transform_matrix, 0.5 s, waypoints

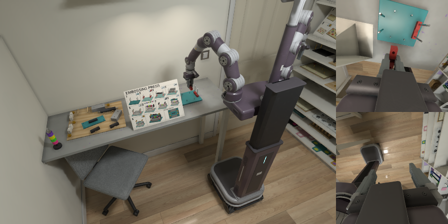R 231 -471 329, 0 0 -100, 0 -100 0, 94. L 420 322 186, -1 0 -100, 0 -100 0, 17. Base. Camera -842 911 1094, 73 -22 -65, -34 -94 -5
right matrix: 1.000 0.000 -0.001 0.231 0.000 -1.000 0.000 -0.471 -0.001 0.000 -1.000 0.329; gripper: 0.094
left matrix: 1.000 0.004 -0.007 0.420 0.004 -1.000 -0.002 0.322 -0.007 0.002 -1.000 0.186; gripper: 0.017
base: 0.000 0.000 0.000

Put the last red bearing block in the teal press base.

right matrix: 1.000 0.000 -0.001 0.231 0.000 -1.000 0.000 -0.470 -0.001 0.000 -1.000 0.329
left matrix: 1.000 -0.005 0.000 0.496 -0.005 -1.000 -0.003 0.377 0.000 0.003 -1.000 0.155; gripper: 0.000
